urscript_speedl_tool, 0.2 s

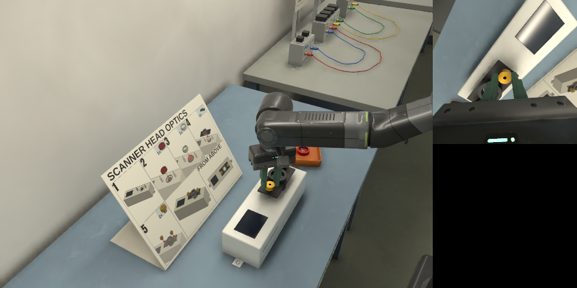R 123 723 753, 0 100 0, -97 0 -24, 24. Base. Camera 1666, -2 62 79, 100 3 0

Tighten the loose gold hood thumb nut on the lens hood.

speedl(in_tool([0.001, -0.002, 0.001, -0.03, -0.03, 2.12]), a=5)
rq_move(255)
set_base([0.000, 0.000, 0.00])
